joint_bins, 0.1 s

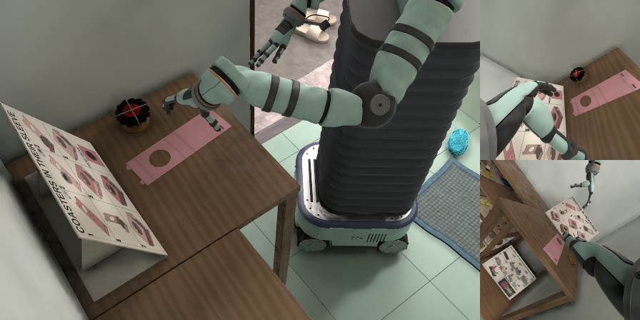R joints 6 11 -48 104 17 -56 23, 342 50 914, 23 14 -96, 66 70 26, 25, tips 47 87 63, 22 120 81, 3 129 85. L joints 27 48 -6 82 87 -84 2, 525 389 1049, 0 0 -100, -89 45 0, 81, tips 12 22 96, 18 -101 97, 3 -101 98. Torso joints 415. Base. Camera 382 1129 1906, 3 -59 -80, -100 -3 -2

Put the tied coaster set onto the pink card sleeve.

128 128 128 128 128 128 128 81 128 128 128 128 128 128 128 128 128 128 128 128 128 128 128 128 255 128 128 128 128 128 128 128 128 128 128 131 140 117
